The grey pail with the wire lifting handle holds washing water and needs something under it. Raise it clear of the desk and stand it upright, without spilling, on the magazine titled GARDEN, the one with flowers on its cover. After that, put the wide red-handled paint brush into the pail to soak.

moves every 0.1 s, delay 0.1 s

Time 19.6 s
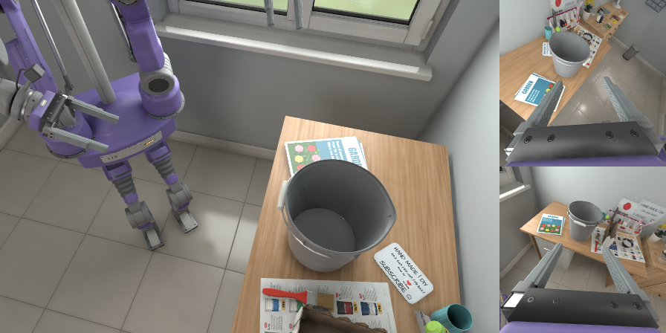C557 R424649366588548494501486401080e332628466 L521638446510560420415464462080e418623469

hold
L500503496501501499500
L499507490503502497500
L498514481507503494500
L497520470510504491500
L497525464512505490500
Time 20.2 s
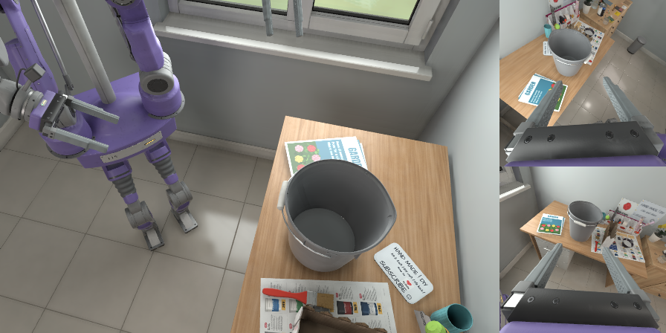C557 R424649366587548494501485401080e332628466 L521642439512565425411473463080e415623469

L497527462514506489500
L498527462514506488500
L498526462513506488500
L498526462513506489500
L497526462513506489500
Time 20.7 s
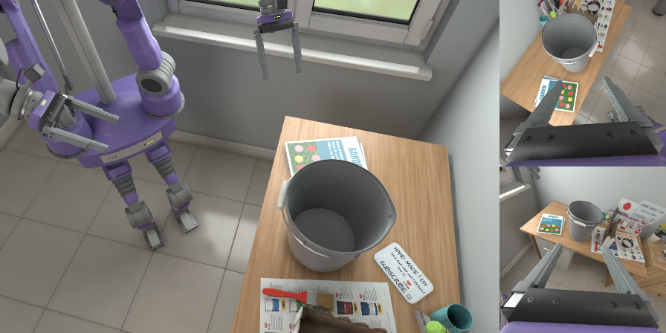C557 R424649366587548494501485401080e332629466 L520656420518578440405498469080e408624473

L498526462513506488500
L498526462513506488500
L498525462513506489500
L498525462513506489500
L498525462513506489500
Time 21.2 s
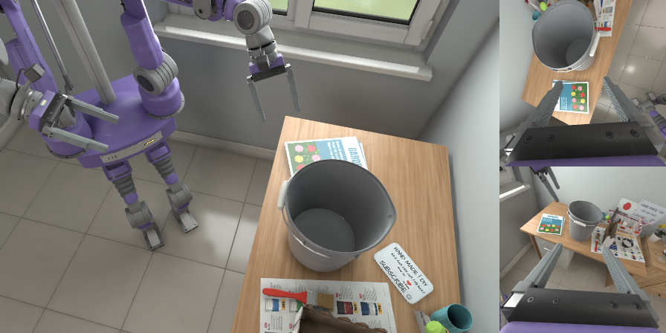C557 R424649366587548494501485401080e332629466 L518670399530586458405525483080e411623479

L498525462513506489500
L499525461513506489500
L499525461514506489500
L498524462513506489500
L498523464513506489500
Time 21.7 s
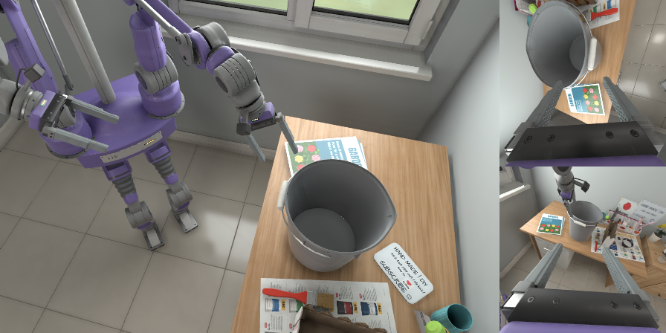C557 R424649366587548494501485401080e332629466 L518684377545586476412547504080e423623472

L499518470510505491500
L499513479507503494500
L500507489504502497500
L500502496
L500501500500500500500
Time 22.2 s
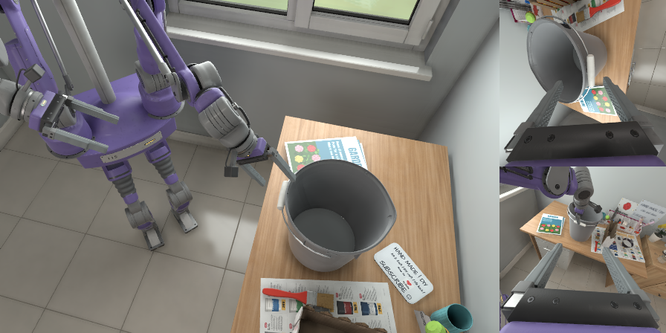C557 R424649366587548494501486401080e332629466 L517693363556582487420557519080e430626460

hold
hold
L503503500
L507509499
L513518497
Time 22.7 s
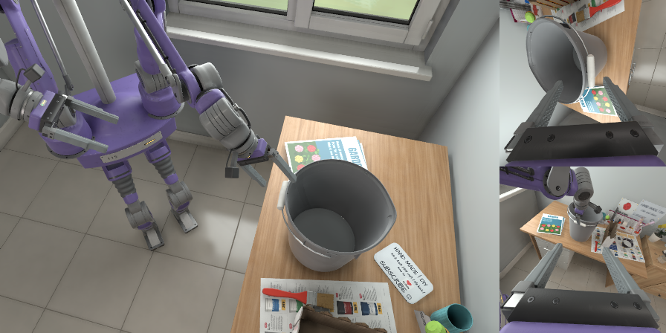C557 R424649366588548494501486401080e332628466 L518694363556582487420557519080e430626460

L518526495
L520530494
L520529494
L517522496
L512513497
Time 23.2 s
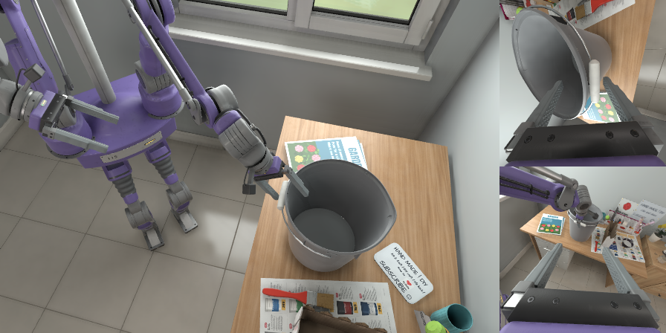C557 R424649366588548494501486401080e332629466 L527707361556582487420557519080e436630453

L507500499
L502486500
L499476500
L498472500500501500494
L500471500
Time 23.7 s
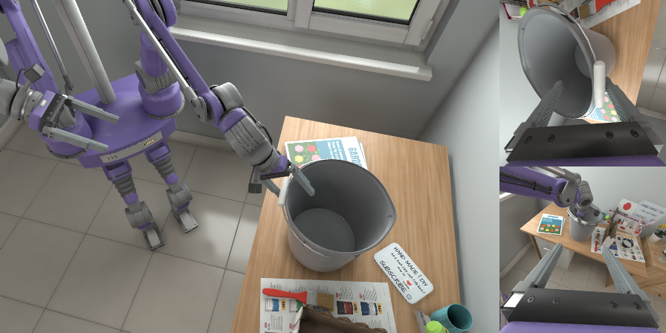C557 R424649366588548494501486401080e332628466 L530703360555582486420557519080e437631451

L502470500500500499485
L507470498
L511471497499500499487
L517472495498501499500
L524473493497502498487
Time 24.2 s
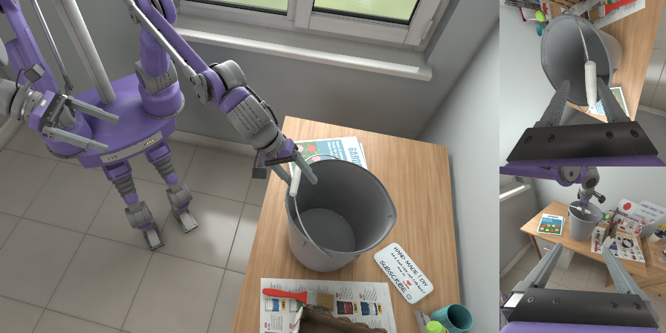C557 R424649366588548494501486401080e332628466 L533688359556582486421558519052e437630452

L531476492497502498500
L536481490496502497488
L540488489496502497500
L540493489496503497473
L534497491497502498500
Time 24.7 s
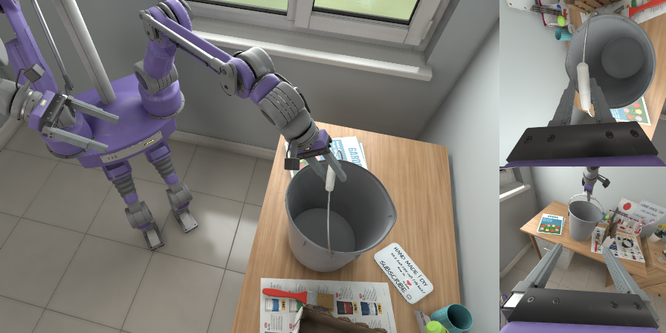C557 R424649366588548494501486401080e332628466 L552676354558578478424562519021e446636446

L525500493498501498500
L515501496498501498500
L506501498
hold
hold
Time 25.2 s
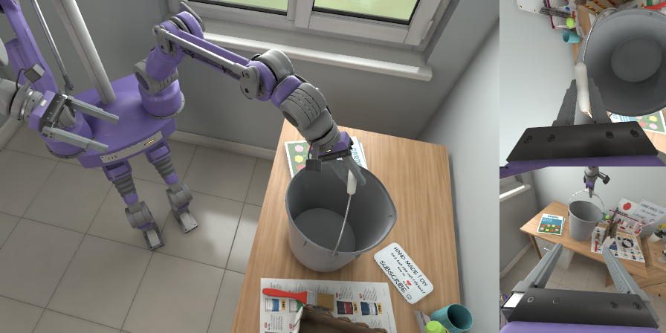C557 R424649366588548494501486401080e332628466 L561676352559577475425564518019e454642441

hold
L501499500
L501495500
L500489500
L499482500
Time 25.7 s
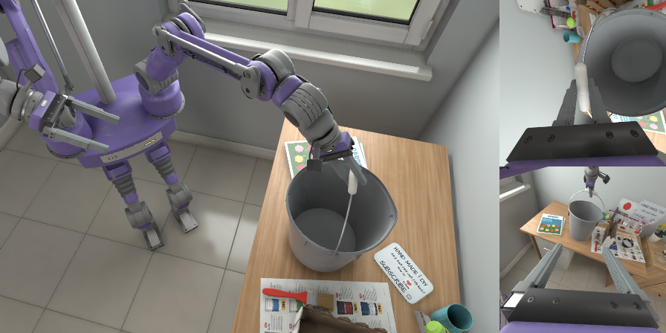C557 R425649366587548494501486401080e332629466 L562676351559577475425564518019e454643441

L497479501
L497478501
L498483501
L499489501
hold
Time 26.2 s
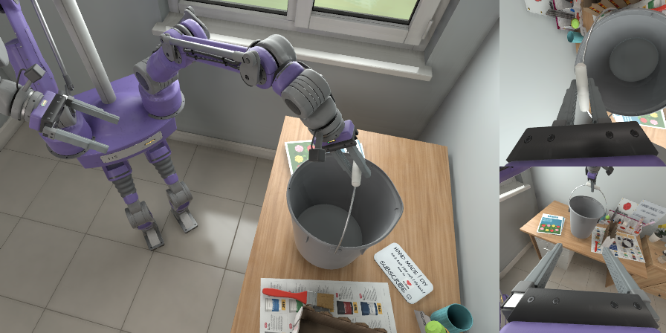C557 R425649366587548494501486401080e332628466 L562667351559576475425564518019e457646438

hold
hold
hold
L498497500
hold
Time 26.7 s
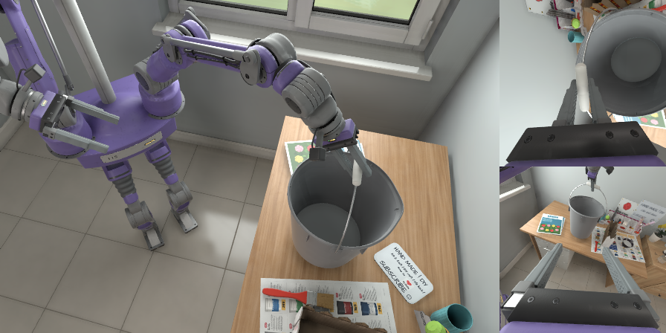C557 R425649366587548494501486401080e332628466 L562666351560576475426564518019e457646438

hold
L498497502
hold
hold
L499496503
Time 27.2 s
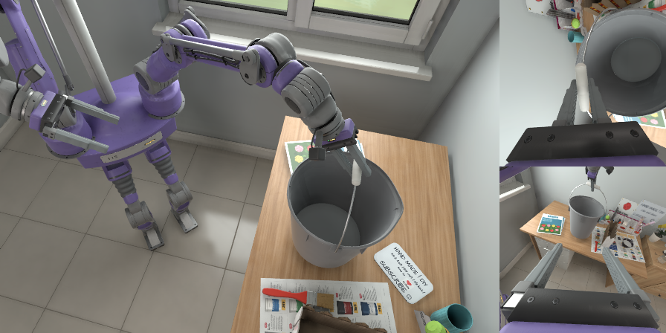C557 R425649366587548494501486401080e332628466 L562666352560576475426564518019e457646438

L499496507
L500496514
L502495520
L504494527
L504495532
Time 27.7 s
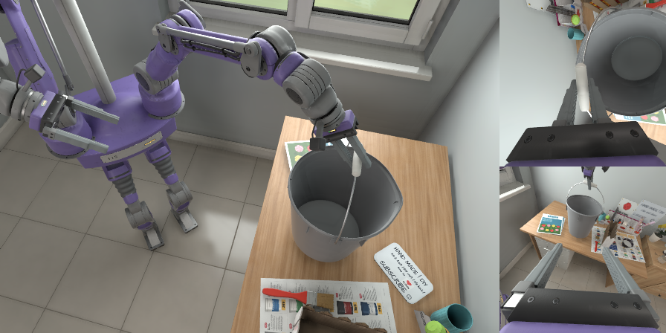C557 R425649366588548494501486401080e332628466 L563665358559576474426564518019e454642442

L505494538
L506493542
L506493543
L506495543
L506496543
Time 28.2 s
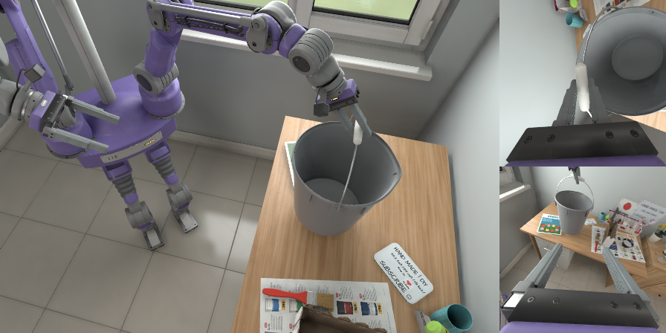C557 R425649366588548494501486401080e332628466 L566664380559576474426564518019e447633454

L506496543
L506497543
L506498543
L506499542
L506500542
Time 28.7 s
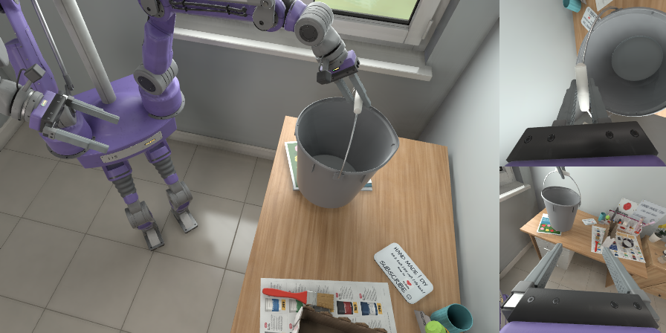C557 R425649366588548494501486401080e332628466 L570664401559576474426564518019e441628463

L506500542
L506500540
L505504534
L503508526
L501511515
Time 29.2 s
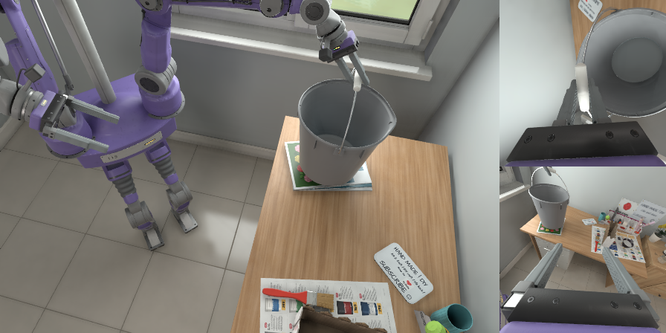C557 R425649366588548494501486401080e332628466 L574667424559576474426564518019e437626467

L500511507
L499508503
L498504501
L498501500
hold
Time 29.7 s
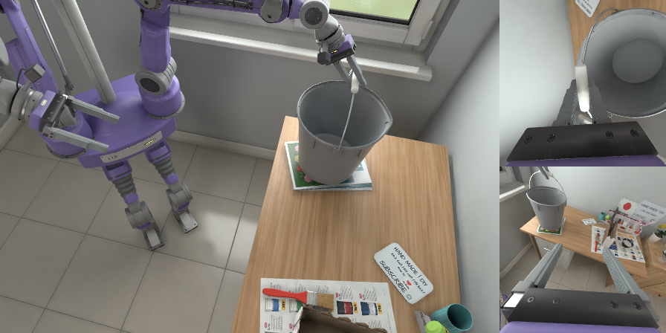C557 R425649366587548494501486401080e332628466 L575672427560576474426564518020e436626468

hold
L500502500501500500514
L500502499501500500510
hold
L501501500
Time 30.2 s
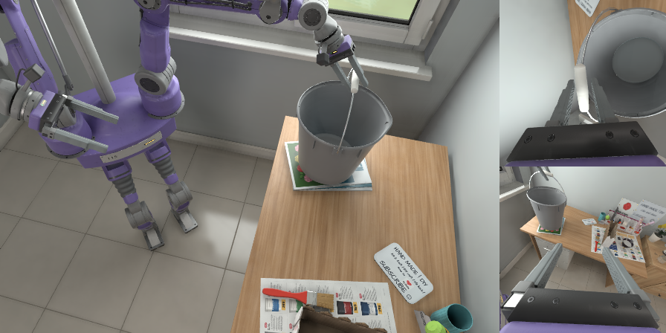C557 R424649366588548494501486401080e332628466 L574672427560576475426565518032e436626468

L499500501
L492499503500500501500
L482500505501499501500
L469504508502498502500
L459510511503498502503
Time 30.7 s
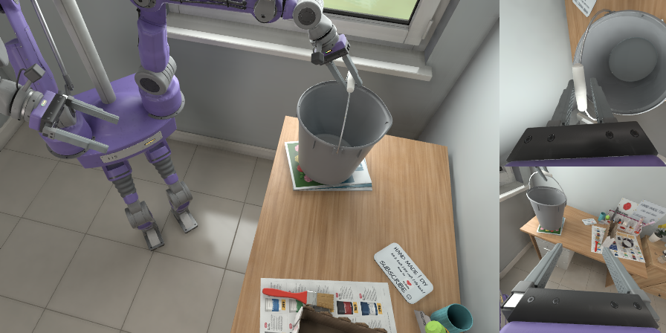C557 R424649366587548494501486401080e332628466 L571672428559577476425564518030e433625469

L457515512504498502500
L460518511504498503512
L470517508503498503500
L480515505503498502516
L486515504503498502500
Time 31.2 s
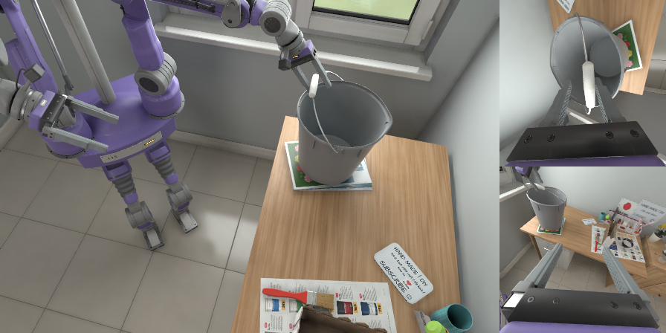C557 R424649366588548494501486401080e332628466 L549681434557580483422559519052e415623474

L488516503502499502511
L486521504
L484527505
L488531503
L495531501
